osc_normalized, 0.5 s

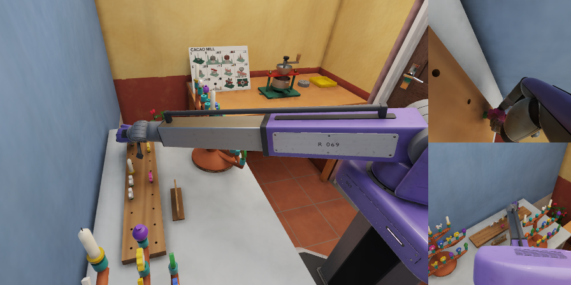R 779 -568 854, -16 -69 -71, 96 -26 3, 0, tips 16 40 122, 16 59 122, 6 35 83, -9 30 74, -17 31 64. Base. Camera 595 299 1468, -17 -78 -60, -98 19 4

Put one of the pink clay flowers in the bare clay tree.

[0.007, -0.003, 0.064, 0.000, 0.000, 0.000, 1.00, 0.000, 0.000, 0.000, 0.000, 0.000, 0.000, 0.000, -0.004, -0.020, 0.001, -0.009, -0.032, -0.004, -0.006, -0.032, 0.000, 0.000, 0.000]
